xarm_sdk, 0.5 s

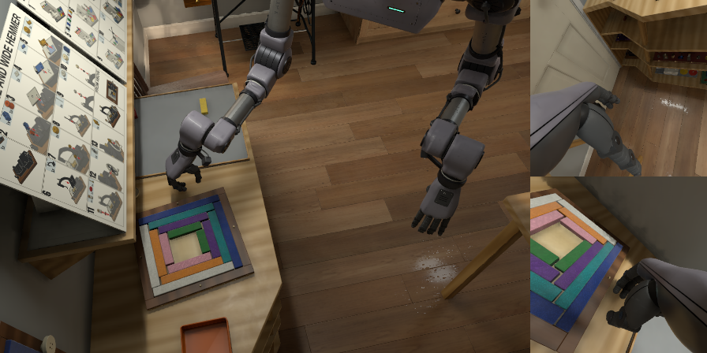R 442 -345 867, -16 15 -98, 73 -65 -22, 32, tips 15 24 124, 23 71 125, 5 70 125, -11 40 66, -27 38 59. L 224 299 916, -38 0 -92, -92 -1 38, 96, tips 15 12 123, 26 -105 124, 5 -106 125, -16 -106 122, -40 -102 103. Base. Camera 913 207 1881, -49 -29 -82, -49 87 -3
right.set_servo_cartesian([441.5, -344.5, 866.9, -167.3, 0.0, 48.1])
right.set_gripper_position(282)
right.move_thumb(15.4, 23.5, 124.1)
right.move_index(22.6, 70.8, 125.4)
right.move_middle(5.0, 70.1, 125.5)
right.move_ring(-11.3, 40.1, 66.2)
right.move_little(-27.1, 38.0, 59.1)
left.set_servo_cartesian([223.8, 299.3, 915.6, 157.4, 0.0, -89.4])
left.set_gripper_position(850)
left.move_thumb(15.0, 12.0, 123.1)
left.move_index(25.9, -105.4, 124.4)
left.move_middle(5.0, -106.2, 125.3)
left.move_ring(-16.1, -106.3, 121.7)
left.move_little(-39.7, -102.0, 103.2)
base.move(0.0, 0.0, 0.0)

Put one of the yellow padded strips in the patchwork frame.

right.set_servo_cartesian([337.0, -416.1, 865.9, -171.3, -0.1, 45.9])
right.set_gripper_position(283)
right.move_thumb(15.5, 23.8, 123.9)
right.move_index(22.5, 71.0, 125.4)
right.move_middle(5.0, 69.5, 125.4)
right.move_ring(-11.4, 40.1, 65.8)
right.move_little(-27.2, 38.0, 58.5)
left.set_servo_cartesian([223.5, 299.2, 915.5, 157.4, 0.1, -89.4])
base.move(-0.2, -0.2, 0.0)
